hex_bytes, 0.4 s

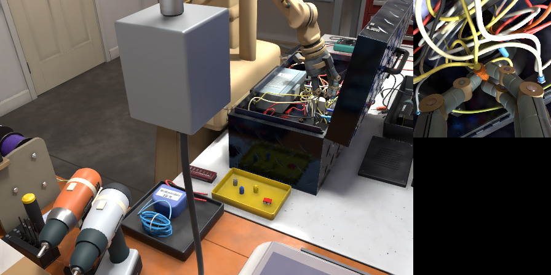R 301 500 958, 38 92 -4, 78 -30 55, 1, tips 0 -8 122, 10 9 125, -10 5 122. Camera 647, -3 54 84, 100 5 0

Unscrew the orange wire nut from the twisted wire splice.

7F97F08084F2932906FFF800800800800800800800800800
